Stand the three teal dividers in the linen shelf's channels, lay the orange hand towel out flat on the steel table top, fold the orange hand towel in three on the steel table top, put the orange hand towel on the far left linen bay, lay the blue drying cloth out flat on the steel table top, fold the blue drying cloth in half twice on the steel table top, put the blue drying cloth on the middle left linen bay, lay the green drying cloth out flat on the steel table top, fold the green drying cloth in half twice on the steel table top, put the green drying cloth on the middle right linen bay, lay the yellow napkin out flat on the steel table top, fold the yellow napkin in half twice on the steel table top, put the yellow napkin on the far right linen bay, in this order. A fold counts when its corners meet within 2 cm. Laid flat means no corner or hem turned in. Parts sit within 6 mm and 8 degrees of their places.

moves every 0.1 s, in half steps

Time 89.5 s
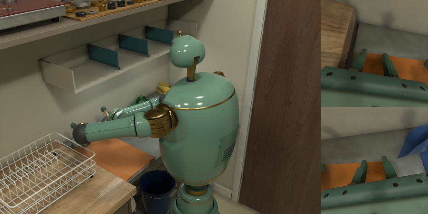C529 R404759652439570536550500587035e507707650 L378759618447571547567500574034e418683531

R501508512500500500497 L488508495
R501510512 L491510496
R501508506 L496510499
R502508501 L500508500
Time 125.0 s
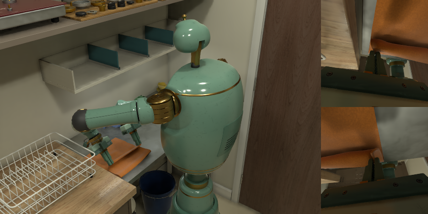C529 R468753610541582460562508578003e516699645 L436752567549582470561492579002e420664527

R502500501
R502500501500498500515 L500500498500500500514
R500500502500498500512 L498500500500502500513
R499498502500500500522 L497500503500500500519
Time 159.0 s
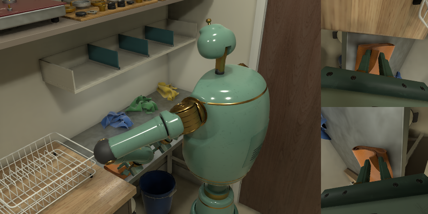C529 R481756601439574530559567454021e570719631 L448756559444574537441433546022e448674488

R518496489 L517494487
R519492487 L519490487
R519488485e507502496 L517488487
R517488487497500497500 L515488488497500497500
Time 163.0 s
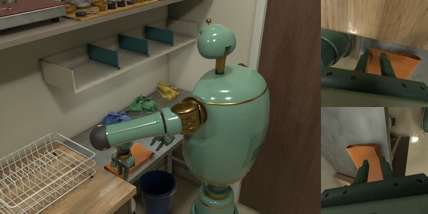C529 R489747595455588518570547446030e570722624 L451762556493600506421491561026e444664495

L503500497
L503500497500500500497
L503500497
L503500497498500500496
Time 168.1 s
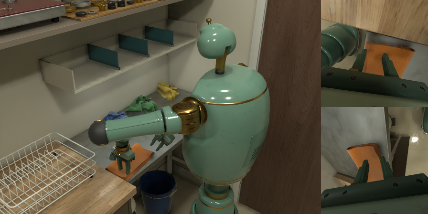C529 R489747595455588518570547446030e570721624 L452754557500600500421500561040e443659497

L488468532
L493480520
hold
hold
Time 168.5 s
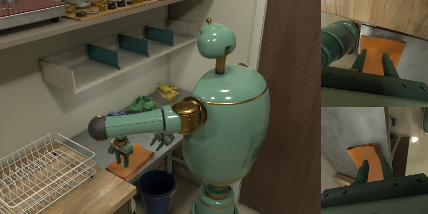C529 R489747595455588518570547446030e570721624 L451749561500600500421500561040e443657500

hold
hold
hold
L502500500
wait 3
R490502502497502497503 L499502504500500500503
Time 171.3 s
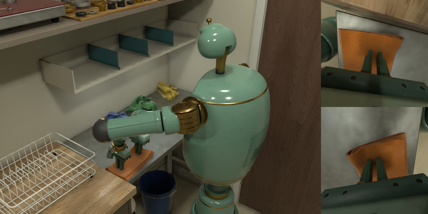C529 R467761602492600498579505439011e542706618 L446762571496600504421495561012e444665510

R502504501500500500503
hold
hold
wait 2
R504504499
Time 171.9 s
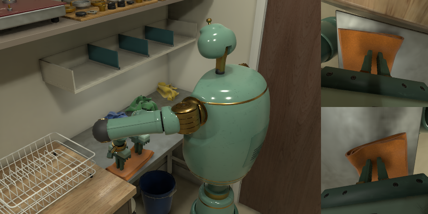C529 R467761602491600498579506439014e542706618 L446762571496600504421495561013e444665510

R507504496 L505506497
R511504493 L509504494
R514504490 L510504491
R518504489 L512506491
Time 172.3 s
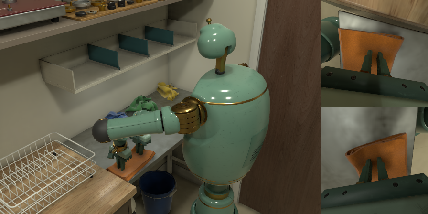C529 R469761601491600498579506439014e544707618 L447762570496600504421494561013e444665509

R519504487 L514506490
R519504487 L514506488
R519504487 L513506486
R519504487 L513506486
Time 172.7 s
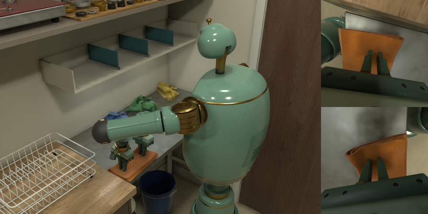C529 R472761599491600498579506439014e547710618 L450762568496600504421494561013e444665507

R517504485 L512506489e498496500
R517506485 L514506488e498496500
R519506485 L514506488e501502498
R519504485 L512506489
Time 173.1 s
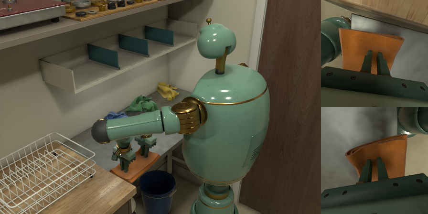C529 R475761596491600498579506439014e549712617 L452762567496600504421494561013e443664507

R519504487 L514506490
R518504489 L514506490
R516506490 L510506491
R512506491 L508504492
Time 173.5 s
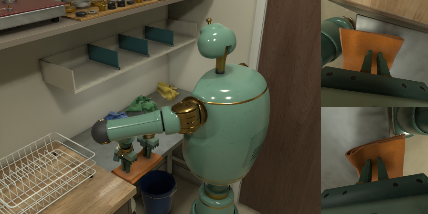C529 R479761594491600498579506439014e552714616 L454762565496600504421494561013e443664506

R509504494 L508504492
R507504496
hold
hold
hold
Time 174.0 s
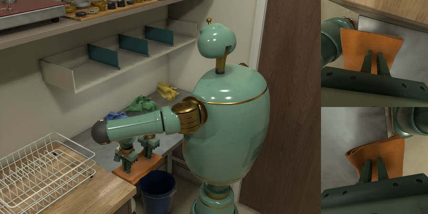C529 R480761593491600498579506439014e553714616 L455762565496600504421494561013e443664505

R501502498 L501500498
R501496498 L501496498
R501492498 L500492498
R502488500500500500505 L500488498500500500505
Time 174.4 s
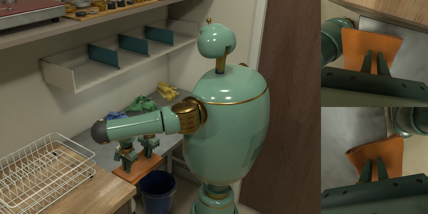C529 R480760593492600498579505439014e553714616 L455760564496600503421495561015e443664505

R502484501 L500484500501500504500
R503480503500500500507 L500482502504500507507
R502478510 L500480502506500509500
R504474517500500500506e500498516 L501478504508500508506
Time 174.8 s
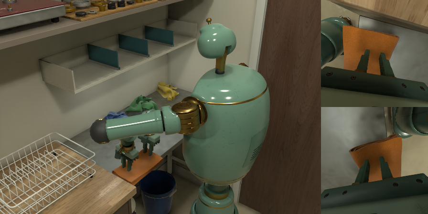C529 R480756594491600498579506439032e553714617 L455756565491599507422489561032e443662503

R508470523 L501476504508500508500
R507468529500500500507 L501474504506500509507
R508464533 L500472502506500509500
R511460536500500500506 L500470502506500509506
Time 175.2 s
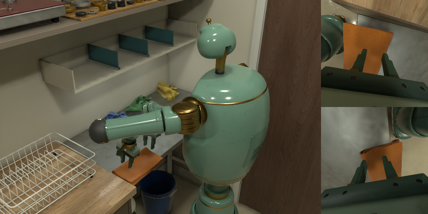C529 R482748601491600498579506439045e553714621 L454751565485598512423480560045e443660500

R515456542 L502468501507500511500
R515460544e504488538 L503468503506500509500
R509474527e500488531 L502480501503500505500
R504492509
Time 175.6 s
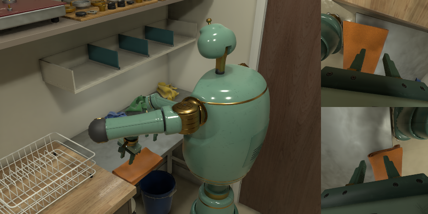C529 R484741608491600498579506439045e554712627 L455745566479597516424474559045e443658498

hold
L500500500
B499500500
B491500500
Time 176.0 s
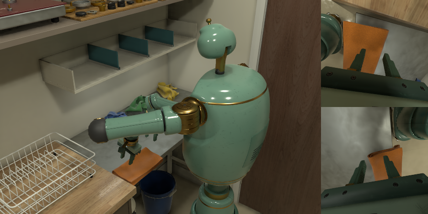C529 R484742608491600498579506439045e554712628 L455746566479597516424474560045e443658498

B476500500
R505496495 B462500500
B453500500
B448499500
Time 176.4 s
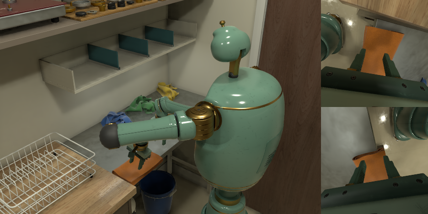C529 R496741599491600498579506439045e566712618 L467745557480597516424474560045e455658489

B452499500
B460500500
B474500500
hold
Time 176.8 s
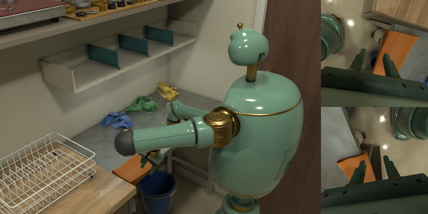C529 R510741588491600498579506439045e579712608 L481745546479596516424474559045e468658479

hold
hold
hold
hold
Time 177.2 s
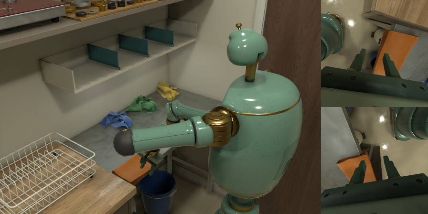C529 R510741588491600498579506439045e580712608 L481745546479597516424474559045e469658478

hold
hold
hold
hold
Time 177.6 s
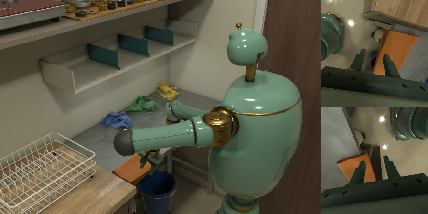C529 R510742588491600498579506439045e580712608 L480746546479597516424474560045e469658478

R503496503504496501500 L504500501503500503500
R504494507506490500500 L505500505506500507505
R507492513510486499500e500490523 L506504507507500511500
R508488515515482500500e499480537 L508506508509500512503
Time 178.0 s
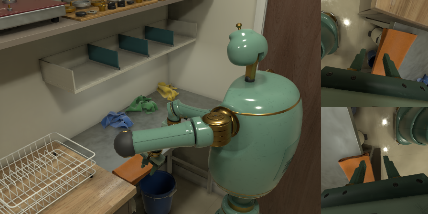C529 R511740590491600504583510446045e580711610 L481746548474594520426467558045e469659479

R509486518517476502500e497474544 L509506510512500515500
R509484520517474502500e497472546 L509506512515500517500
R510484522518474499500e497470544 L509508512515500517500
R509482520518474499500e495470538 L509508512515500517503
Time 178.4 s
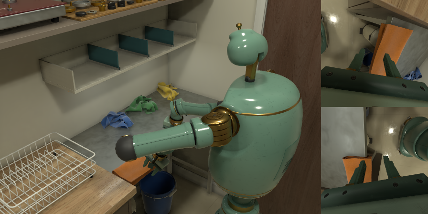C529 R512737595488598515592517465045e579705620 L483748550463588529430453554048e469665480

R509482518519474501500e499476529 L511508512515500519500
R509482518519474501500e501478527 L511510510515500519500
R509482518518476499500e500480525 L509508512515500517500
R507482519518476499500e500478525 L508508515515500517503
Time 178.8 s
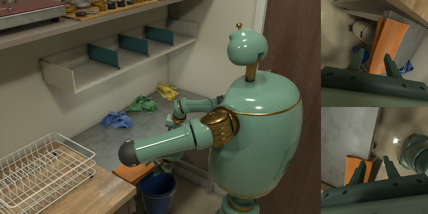C529 R514733599483595526597521486045e579700626 L485750553451579538438438548054e471672482

R507484519519474501500e504482522 L505510513513500517500
R506482517519474501500e505486519 L507512511513500517500
R506482517519474501500e504482522 L506512509515500517500
R504482517519474501500e503474526 L504510509515500519500
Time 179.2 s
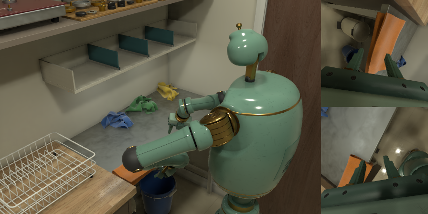C529 R515729603476590536597523509045e580696631 L486752555442567545447426541054e474680484

R504482517518476499500 L502510510515500519500
R506482517518474499500 L502510510515500519503
R506480517519474501500 L502510510515502519500
R506482515519474501500 L502512510515500519503
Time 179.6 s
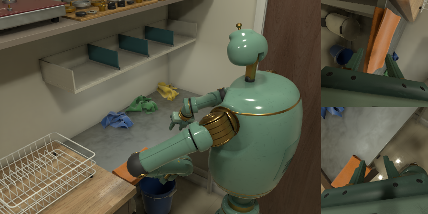C529 R516725607467584542593521530045e582693635 L486755558433553552458415532058e477688486

R504482515519476501500 L502514510515500519500
R504482517519476501500 L501514510516500521500
R504482517519474501500 L501514510515500519500e523532517
R504482515519474501500 L501514510515500519500
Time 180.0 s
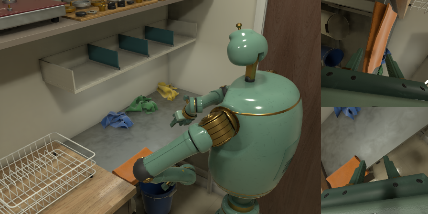C529 R517721610458578547585516550045e585692639 L486758560426536557471407522058e482696488

R504480515519474501500 L501516510515500519500
R503480514519474501500 L499516511515500519503
R503480514518474499500 L499514511515500519500
R503480514518476499500 L499514511513500519500
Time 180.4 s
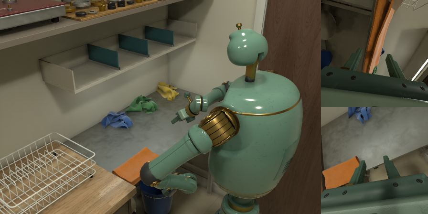C529 R518717613448570548573508568045e589688644 L486762563422518560486402511061e489703491

R503482512517478502500 L499516511513500517500
R502486510515480502500 L496514509512500515500
R502488510513484501500 L495510505509500512500
R503492505508488500500 L499508504506502507500
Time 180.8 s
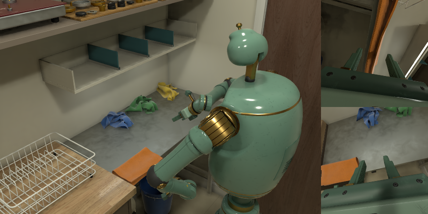C529 R518714616441565548563501578045e593684647 L485764565421505561496400503061e495709494

R503496503504494501500 L500504502503502503500
hold
hold
hold
hold
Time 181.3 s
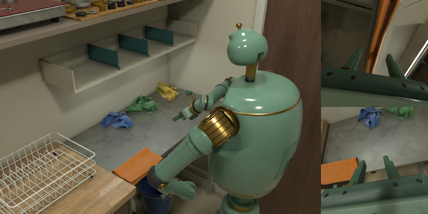C529 R518714616439564547561500579045e594683648 L485765565421503562497400502061e496710494

L495500503
L488500509
L481500515e494492518
L476500519e493490520
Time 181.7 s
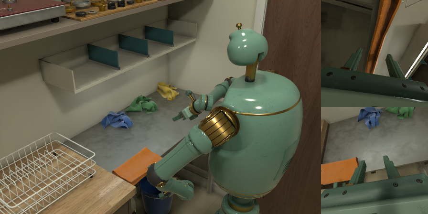C529 R518714616439564547562500579045e594683648 L482765567421503562497400502061e495709496

L474498521e492490518
L476498519
L479498516
L484498510
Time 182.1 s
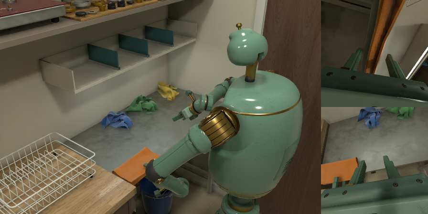C529 R518714616439564547562500579045e594683648 L477765571421503562497400502061e493707499

L493500506
hold
hold
hold
L500498498500498500487
